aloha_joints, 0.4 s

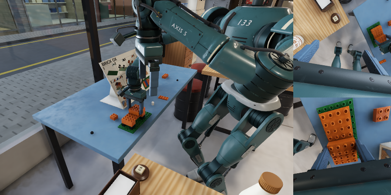R joints 72 25 -96 79 -103 74 11, 500 -114 72, 0 1 -100, 71 -71 -1, 63. L joints 85 30 -61 84 82 -115 51, 511 169 360, 0 0 -100, 0 -100 0, 110. Torso joints 380. Base. Camera 633 614 575, -22 -84 -50, -97 26 0
[1.484, 0.524, -1.070, 1.470, 1.439, -2.016, 0.897, 1.00, 1.264, 0.441, -1.671, 1.373, -1.799, 1.292, 0.195, 0.57, 0.380, 0.000, 0.000, 0.000]

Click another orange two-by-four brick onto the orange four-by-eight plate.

[1.485, 0.520, -1.073, 1.458, 1.437, -2.015, 0.890, 1.00, 1.241, 0.427, -1.678, 1.338, -1.806, 1.267, 0.179, 0.48, 0.379, 0.000, 0.000, 0.000]
